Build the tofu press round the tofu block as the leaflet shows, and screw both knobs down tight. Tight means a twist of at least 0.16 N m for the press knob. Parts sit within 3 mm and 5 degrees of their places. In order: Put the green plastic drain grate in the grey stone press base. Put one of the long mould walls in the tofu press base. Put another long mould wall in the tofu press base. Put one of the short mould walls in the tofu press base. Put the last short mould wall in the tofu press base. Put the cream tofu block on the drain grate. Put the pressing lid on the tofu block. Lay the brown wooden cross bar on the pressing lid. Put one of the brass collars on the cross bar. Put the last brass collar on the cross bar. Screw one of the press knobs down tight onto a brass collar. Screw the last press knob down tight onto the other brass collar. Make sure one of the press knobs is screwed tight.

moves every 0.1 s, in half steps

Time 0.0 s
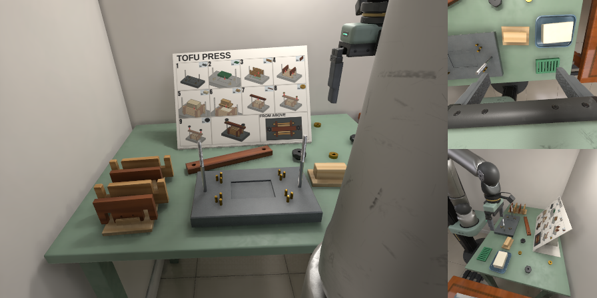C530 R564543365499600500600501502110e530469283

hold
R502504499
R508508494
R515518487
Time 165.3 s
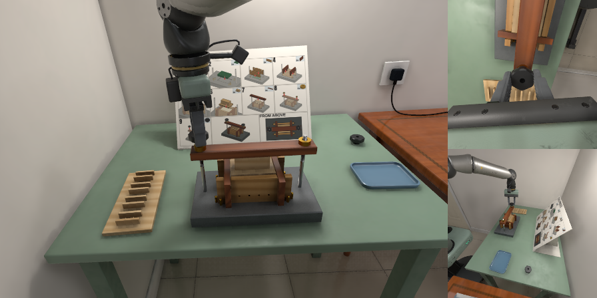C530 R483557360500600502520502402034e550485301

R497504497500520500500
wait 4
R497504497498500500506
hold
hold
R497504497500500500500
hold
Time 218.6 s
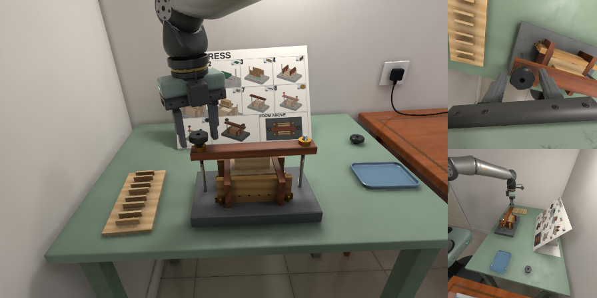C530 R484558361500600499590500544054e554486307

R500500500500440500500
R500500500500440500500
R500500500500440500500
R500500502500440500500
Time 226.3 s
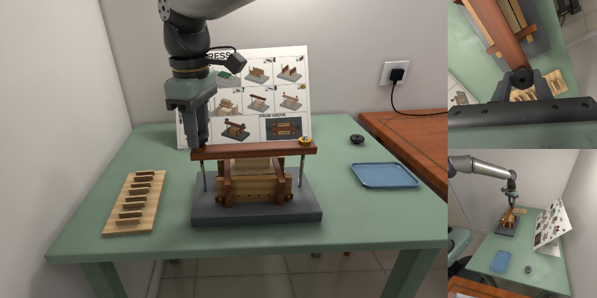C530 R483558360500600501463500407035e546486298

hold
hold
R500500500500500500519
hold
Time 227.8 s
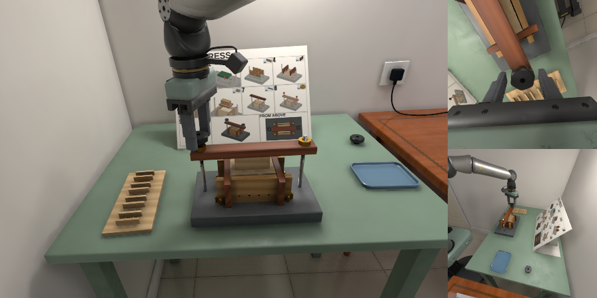C530 R483558360500600501470500405050e547486298

R500500500500438500500
R500500500502414500500
R500500500502404500500
R500498500500402500500
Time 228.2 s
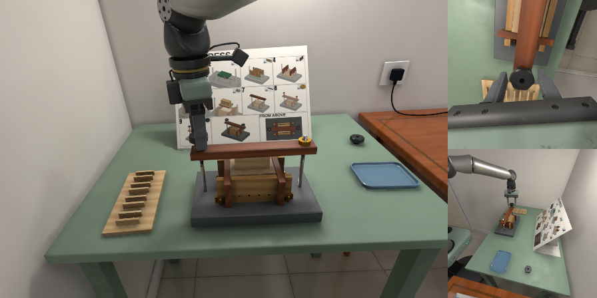C530 R483558360499600501535501406050e549485300

R500500502500400502500
R500500500500402502500
R500500500500402500500
R500500500500402500500
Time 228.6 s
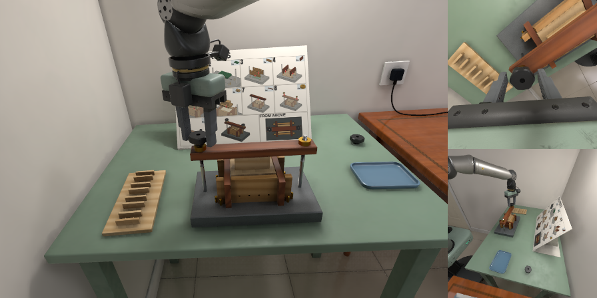C530 R484558360498600500590502456050e551485303

R502500500500402500500
R502500500500402500500
R500500498500402502500
R500500498500402502500
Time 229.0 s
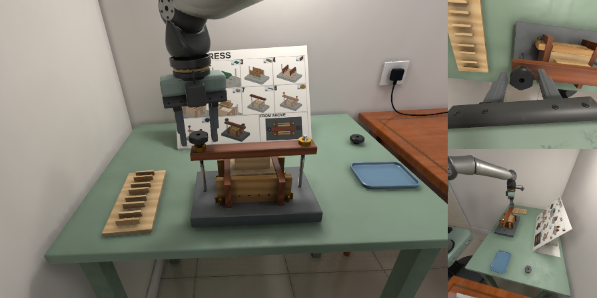C530 R484558360498600498595502530050e554485306

R500500500502402500500
R498500501502402500500
R500500500500402500500
R501500502500402500500
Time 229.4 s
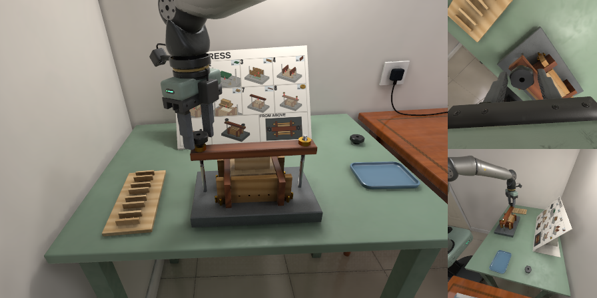C530 R484558361499600498548502588050e557486309

R500500502500402500500
R500500500500400500500
R500500498500400500500
R500500500500402502500
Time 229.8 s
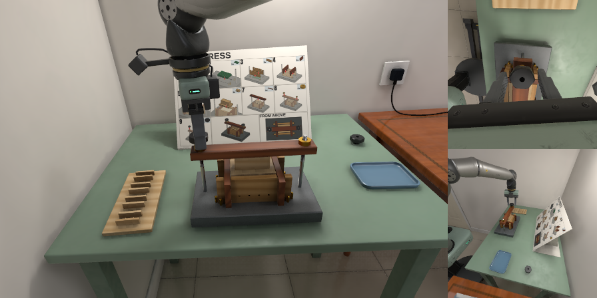C530 R484558361500600498474502596050e559487313

R500500500500402502500
R500500500502402500500
R500500500502402500500
R500498500500402500500
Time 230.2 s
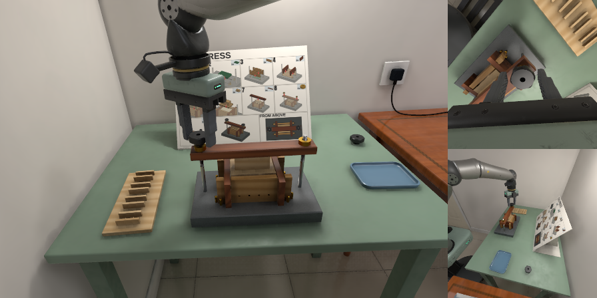C530 R483558361501600499414502552050e562488317

R500500500500402500500
R498502500500406502500
R500500500500428502500
R500500500500454500500
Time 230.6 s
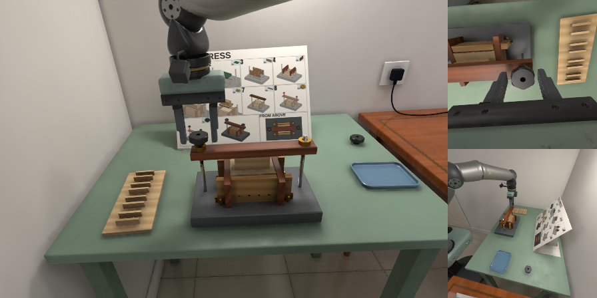C530 R483558361501600499400501492050e564490321

R500500500500478500500
hold
hold
R498500500500500500492
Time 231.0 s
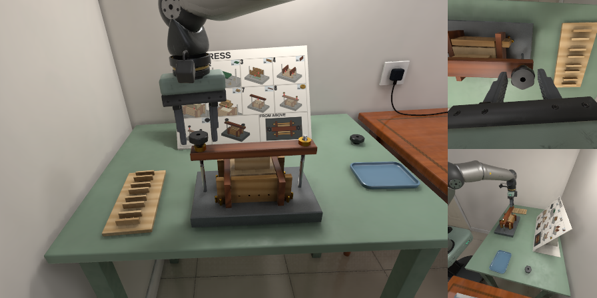C530 R483558361501600499401501487047e564490321

hold
R500500500500500500492
hold
R500500500500500500492
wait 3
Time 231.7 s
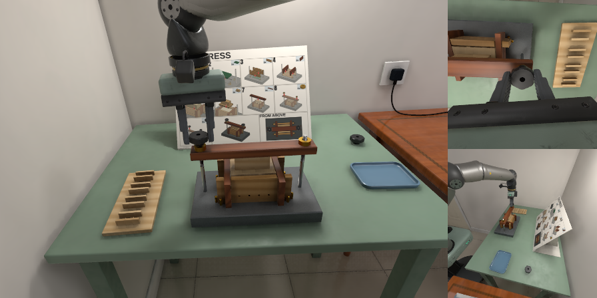C530 R483558361501600499401501486036e564491321

R500502500500516500500
R500502500500536500500
R500502500500564500500
R500502500500586498500
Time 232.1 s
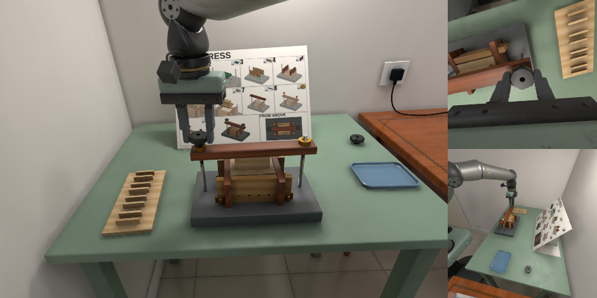C530 R483558361501600499403501523036e563490320

R500502500500596498500
R500502500500598500500
R500502500498598500500
R498502500499598498500
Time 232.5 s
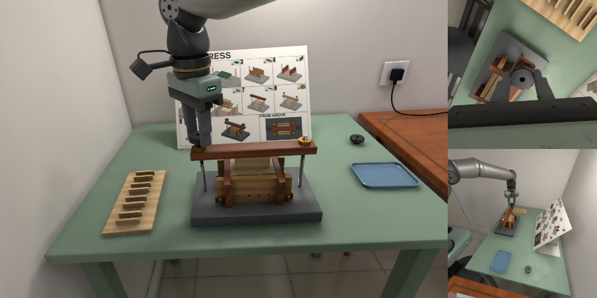C530 R483558361500600498445501584036e561488315

R498502500499600498500
R498502500498598500500
R500502500498598500500
R500504500498598500500
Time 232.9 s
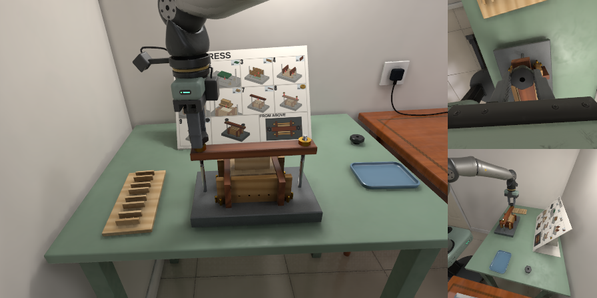C530 R484558361499600498518502598036e558486311

R500504500498598500500
R500504500498600500500
R500504500498600500500
R500502500498598500500
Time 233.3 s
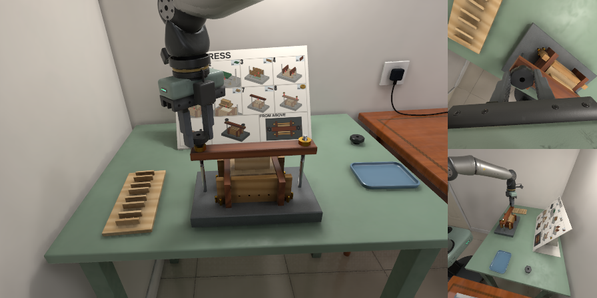C530 R484558361498600499581502558036e555486308

R500502500498598500500
R500502500500600500500
R500502502500598500500
R501502502498598500500
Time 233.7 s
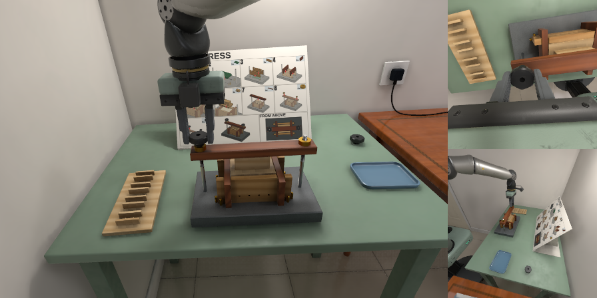C530 R484558360498600499599502486036e553485305

R501502502500598500500
R501502502500600498500
R502502500499600498500
R502502500500598498500
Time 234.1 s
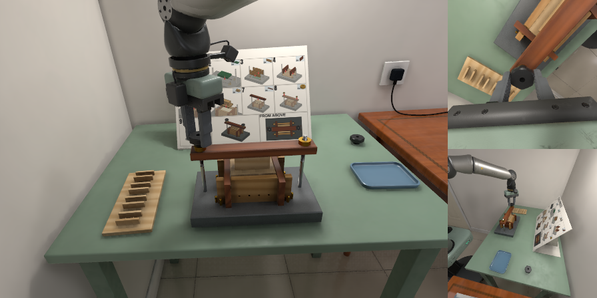C530 R483558360498600501562502422036e550485301

R502502500499598498500
R500500500500492500500
hold
hold
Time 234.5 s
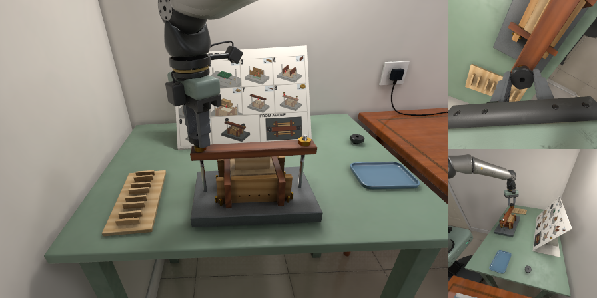C530 R483558360498600501557502418035e550485301

hold
hold
R500500500500502500490
R498498500500506500490
R498498500500510500490
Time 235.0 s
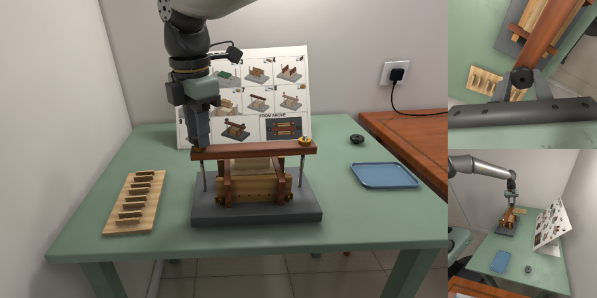C530 R483558360498600501556502417034e550485301

R500498500500510500500
R500498500500508500500
R500500500500500500500
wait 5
R499500498500502500500
hold
R499500498500504500500
R500500500500500500500
hold
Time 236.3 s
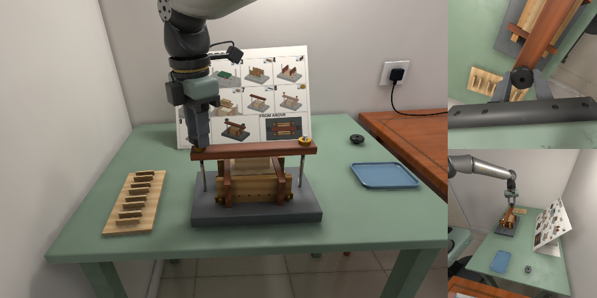C530 R483558360498600501554502416034e550485301

hold
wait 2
R500500500500500500520
hold
hold
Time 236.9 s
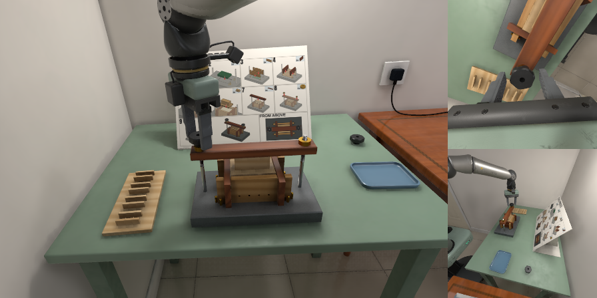C530 R483558360498600501554502416054e550485301

hold
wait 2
R500492500500498500500
R500482500500496500500
R500464502500490500500
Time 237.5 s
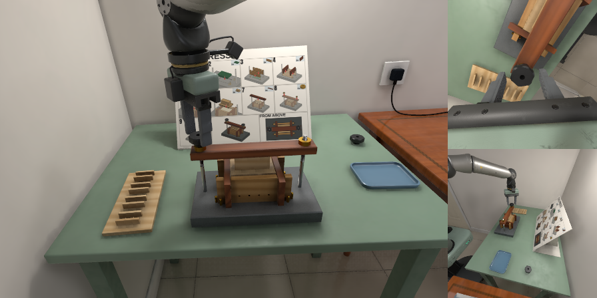C530 R483555360498600501556502417054e550485300

R503452505500486498500
R517452514500480498500
R534460522500472500500
R550480530500468500500
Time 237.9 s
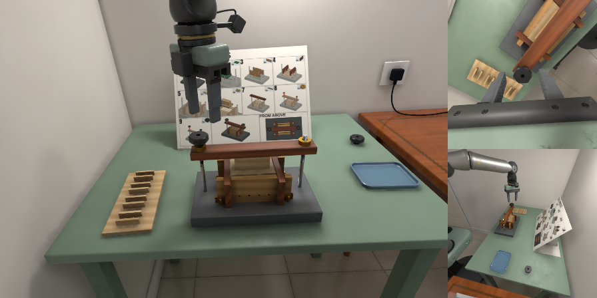C530 R489545364498600501570502429054e553484301

R562496533500468500500
R565500536500466500500
R565498536500466498500
R566498534500466498500
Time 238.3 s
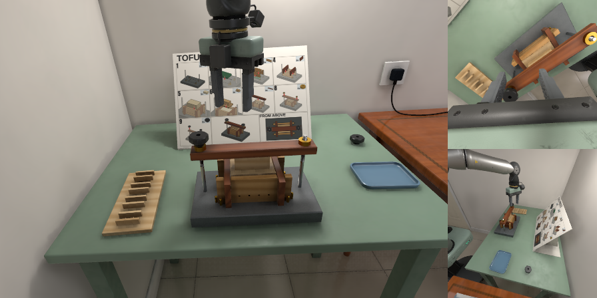C530 R503545372499600501586501449054e560481303

R566498532500466500500
R566498532500466500500
R566500532498466500500
R568502533498466500500
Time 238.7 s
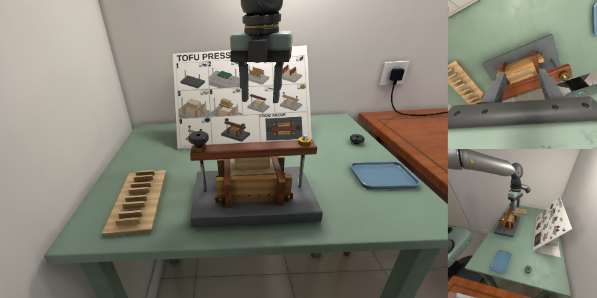C530 R518545379498600500597502474054e567479304

R568502535500466500500
R564502534500466500500
R564504536500466500500
R569508537500466498500
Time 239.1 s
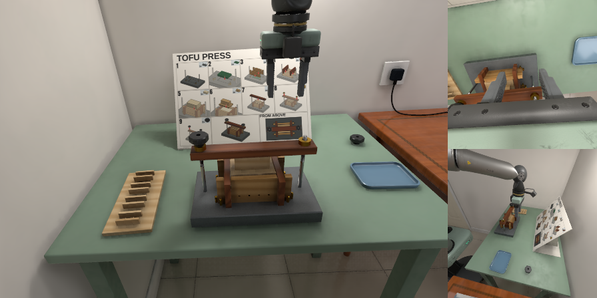C530 R533546387498600499600502500054e573479307

R575512538500466498500
R579518541500466500500
R584524546500466500500
R584526546500466500500
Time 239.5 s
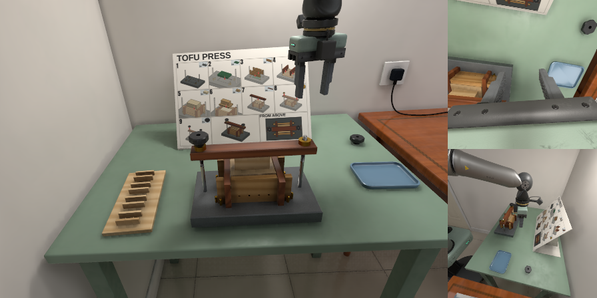C530 R551550397499600499596502526054e578480311

R582524544502466500500
R580524544502466500500
R580528544500466498500
R580530544500464498500
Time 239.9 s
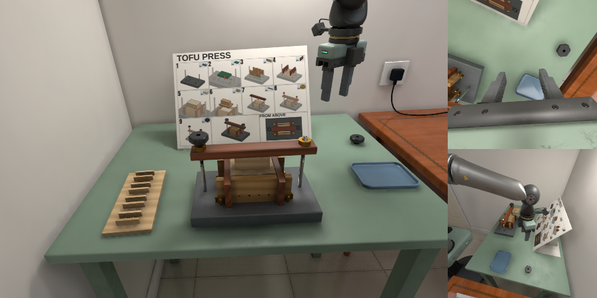C530 R569556407499600499586501551054e585483318

R581530542500466500500
R581530542500466500500
R577532541500466500500
R566542534500468500500
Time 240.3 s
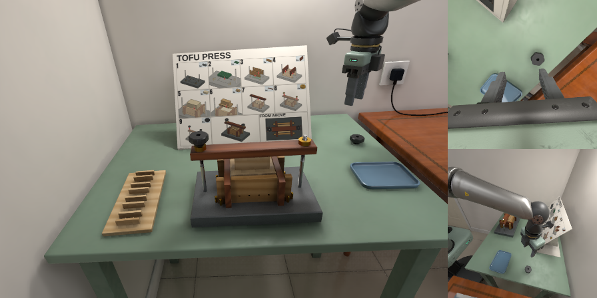C530 R587563416499600498569502572054e592489326

R555554527502470500500
R537570517502476500500
R521582507500482498500
R508576502500486498500
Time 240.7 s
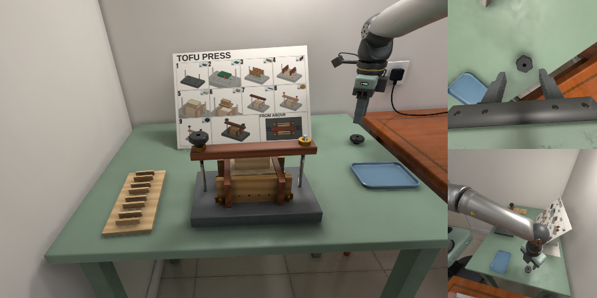C530 R594580419500600498556502583054e597494332

R504558501500490500500
R504538501500492500500
R506524501
R504510501
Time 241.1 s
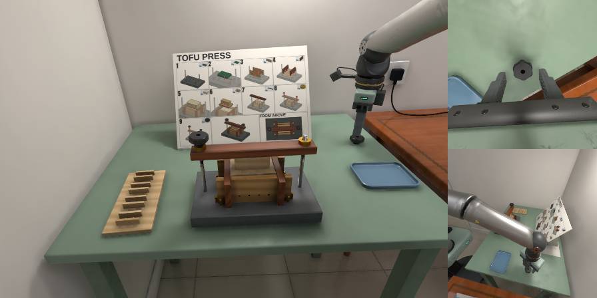C530 R595587419500600498552502586054e598497335

hold
hold
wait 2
R500504498500498500500
R502510499500496500500
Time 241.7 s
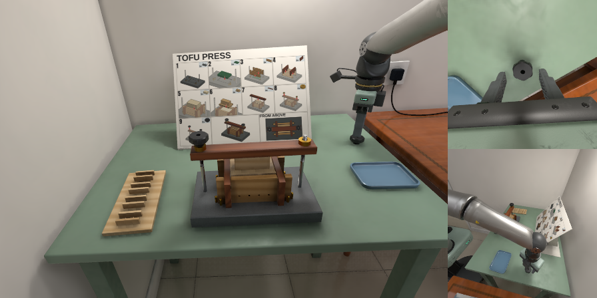C530 R595588419500600498551501586054e598497335

R502518499502496500500
R502524499502494500500
R502528500
R502528500
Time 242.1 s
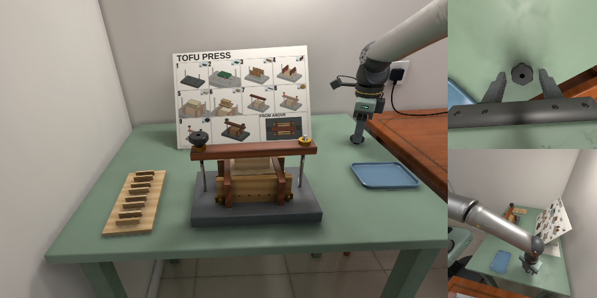C530 R595594419500600499548501588054e599498336

R502520500
R500512500
hold
hold
hold
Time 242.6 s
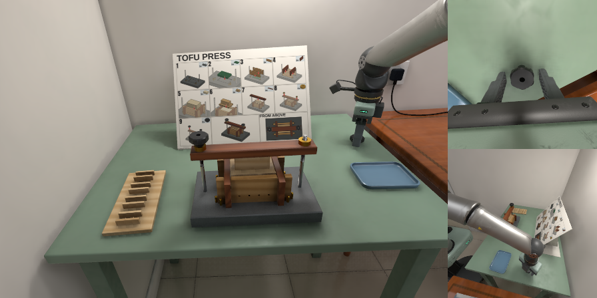C530 R595596419500600499548501588054e599499337

hold
hold
R498500501500500502500
R496502501498500501500
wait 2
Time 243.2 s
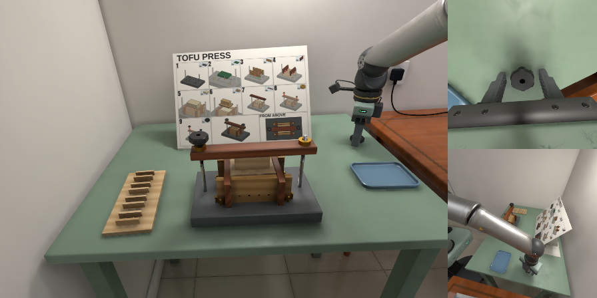C530 R595596419499600498548502588054e599500337

hold
R500500500500500500492
hold
hold
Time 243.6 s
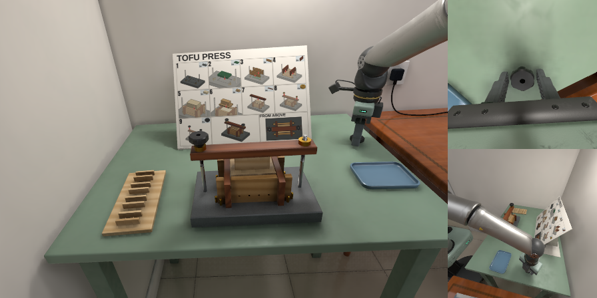C530 R595596419499600498548502588046e599500337

R500500500500500500492
hold
R500500500500500500492
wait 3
R500500500500500500492
hold
hold
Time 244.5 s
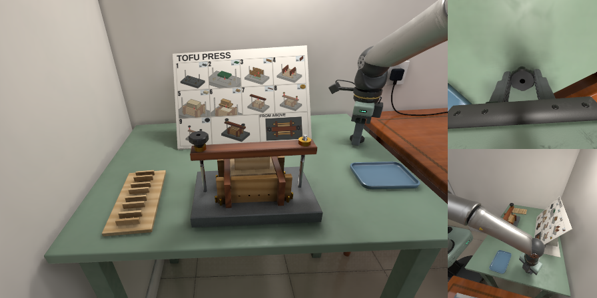C530 R595596419499600498548502588037e599500337

R500494500
R500486500
R498474500
R498468500
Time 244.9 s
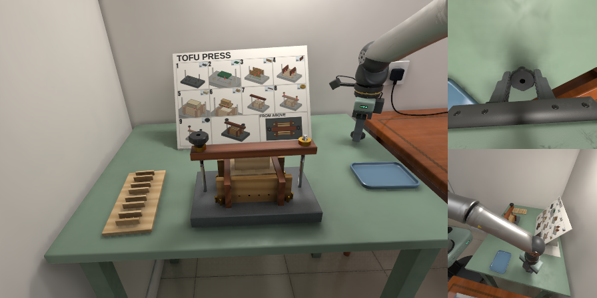C530 R595592419499600498548502588037e599499336

R500472500
R500482500
hold
R500496500
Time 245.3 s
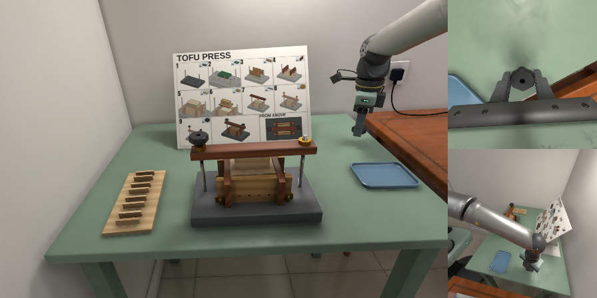C530 R595589419499600498548502588037e599497335

hold
R500500500
R500500500500500500490
R500496498500498500500
R499488498500494500500
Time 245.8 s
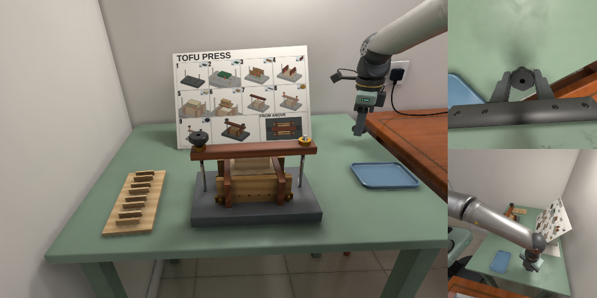C530 R595588419499600498547502588037e599497335

R495476495500486500500
R494466490500480500500
R491454486500476500500
R488446483500470500500
